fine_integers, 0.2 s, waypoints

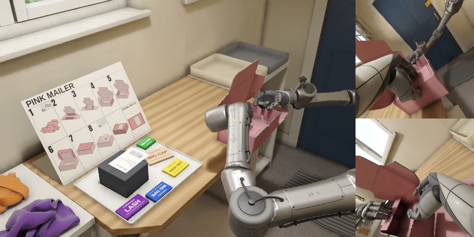R 587 -144 878, 4 100 -7, 100 -5 -8, 25, tips 14 20 134, 17 77 135, 6 47 79, -11 43 70. L 576 67 880, 7 -43 -90, 4 90 -43, 41, tips 14 -22 134, 25 -79 135, 7 -79 135, -11 -79 131. Base. Camera 169 1100 1591, 48 -71 -52, -83 -56 0
58684,-14384,87830,-13315,-11773,-11507,2545,1364,2031,13371,1723,7731,13484,645,4660,7930,-1053,4331,7037,57649,6675,88037,347,29901,-6840,4056,1393,-2210,13370,2461,-7885,13545,683,-7887,13521,-1132,-7934,13145,0,0,0

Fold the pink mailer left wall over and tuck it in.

58693,-14363,87794,-13305,-11759,-11503,0,1477,3756,13056,1830,6333,13170,645,4659,7516,-1053,4329,6792,57672,6643,87989,341,29902,-6815,3938,1383,-2299,13352,2452,-7875,13548,583,-7887,13521,-1129,-7941,13141,-5,7,-3
